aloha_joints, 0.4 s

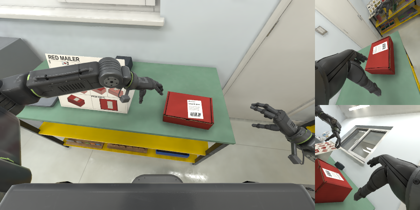R joints 31 104 -85 106 46 65 23, 364 -395 947, 62 54 -56, 42 37 83, 81, tips 12 -10 103, 20 89 104, 5 89 105, -8 34 55, -18 32 50. L joints 83 47 -88 121 76 -45 11, 448 26 969, 6 -12 -99, -40 91 -14, 81, tips 12 11 103, 18 -87 105, 4 -90 105, -11 -90 102, -24 -88 86. Torso joints 702. Base. Head 0 54. Camera 125 -1 1362, 58 0 -81, 0 -100 0
[1.448, 0.815, -1.534, 2.110, 1.323, -0.793, 0.199, 1.00, 0.012, 0.011, 0.103, 0.018, -0.087, 0.105, 0.004, -0.090, 0.105, -0.011, -0.090, 0.102, -0.024, -0.088, 0.086, 0.544, 1.816, -1.486, 1.848, 0.806, 1.137, 0.407, 1.00, 0.012, -0.010, 0.103, 0.020, 0.089, 0.104, 0.005, 0.089, 0.105, -0.008, 0.034, 0.055, -0.018, 0.032, 0.050, 0.702, 0.000, 0.000, 0.000, -0.001, 0.949]

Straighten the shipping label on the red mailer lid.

done
